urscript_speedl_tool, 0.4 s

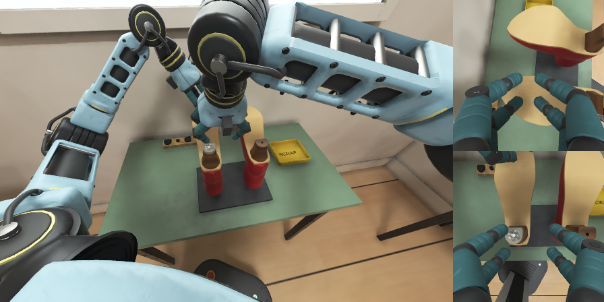R -15 233 273, -9 91 42, 98 1 18, 51, tips 19 -33 131, 19 34 131, -19 34 131, -19 -34 131. L -59 252 431, 48 87 13, 26 0 -97, 14, tips 19 15 131, 19 -15 131, -19 -15 131, -19 15 131. Base. Head 20 48. Camera 1297, 0 75 67, 100 0 0

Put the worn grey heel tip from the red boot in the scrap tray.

speedl(in_tool([0.014, -0.050, 0.056, -0.03, 0.00, -0.01]), a=5) # right
rq_move(137) # right
set_thumb([0.000, 0.000, 0.000]) # right
set_index([0.000, 0.000, 0.000]) # right
set_middle([0.000, 0.000, 0.000]) # right
set_ring([0.000, 0.000, 0.000]) # right
speedl(in_tool([0.000, 0.001, 0.000, 0.00, 0.00, 0.00]), a=5) # left
rq_move(222) # left
set_thumb([0.000, 0.000, 0.000]) # left
set_index([0.000, 0.000, 0.000]) # left
set_middle([0.000, 0.000, 0.000]) # left
set_ring([0.000, 0.000, 0.000]) # left
set_base([0.000, 0.000, 0.000])
set_head([0.00, 0.00])
